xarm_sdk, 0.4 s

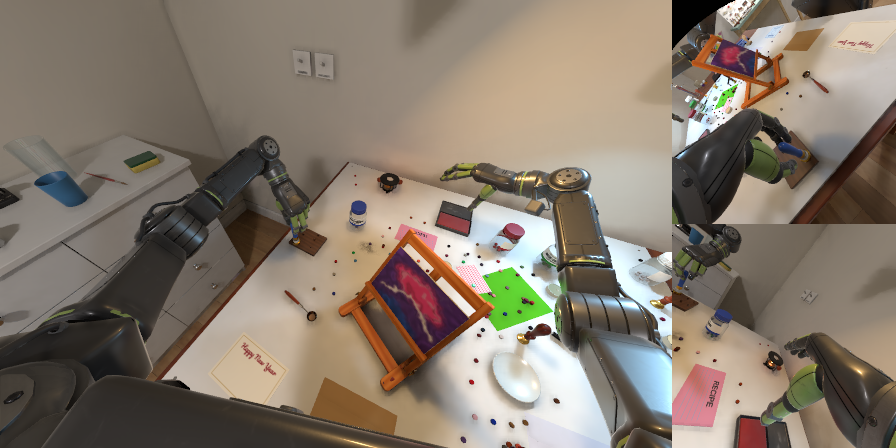R 660 -250 167, 28 41 -87, 48 73 50, 96, tips 15 -12 123, 21 106 124, 4 106 125, -13 107 122, -28 104 102. L 520 218 88, 0 1 -100, 60 80 1, 27, tips 15 -26 125, 24 -68 125, 6 -67 125, -10 -40 65, -22 -39 58. Base. Head 10 48. Camera 102 13 593, 66 12 -74, 17 -98 0
right.set_servo_cartesian([659.7, -249.6, 167.1, 150.2, 0.5, 146.5])
right.set_gripper_position(850)
right.move_thumb(15.0, -12.0, 123.1)
right.move_index(21.1, 105.7, 124.2)
right.move_middle(3.9, 106.2, 125.3)
right.move_ring(-12.5, 106.7, 121.6)
right.move_little(-28.2, 104.4, 102.2)
left.set_servo_cartesian([519.8, 217.7, 88.2, 179.7, -0.3, 143.4])
left.set_gripper_position(235)
left.move_thumb(15.2, -25.8, 124.8)
left.move_index(23.6, -67.6, 125.4)
left.move_middle(6.3, -67.2, 124.9)
left.move_ring(-9.7, -40.2, 64.8)
left.move_little(-21.6, -39.0, 57.6)
base.move(0.0, 0.0, 0.0)
head.move(9.9, 48.0)

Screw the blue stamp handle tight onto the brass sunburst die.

right.set_servo_cartesian([659.4, -249.1, 167.5, 150.2, 0.5, 146.5])
right.move_thumb(14.9, -11.9, 123.1)
right.move_ring(-12.6, 106.7, 121.6)
left.set_servo_cartesian([517.9, 220.5, 88.1, 179.4, 0.5, 185.9])
left.move_thumb(15.1, -25.9, 124.8)
left.move_index(24.3, -68.2, 125.9)
left.move_middle(6.3, -67.3, 125.1)
left.move_little(-21.5, -39.0, 59.6)
base.move(0.1, 0.0, 0.0)
head.move(9.9, 47.9)
